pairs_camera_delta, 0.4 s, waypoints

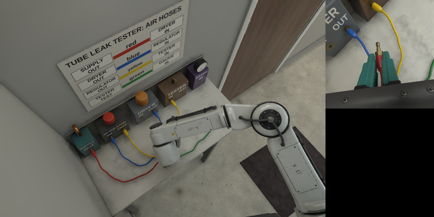R 26 93 1008, 6 -24 97, 100 7 -5, 14. Camera 1041, -1 -45 -90

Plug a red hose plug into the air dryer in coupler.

position x=-59 y=-4 z=+18 rotation rx=-0.2 ry=-12.4 rz=-25.2 grip=-14
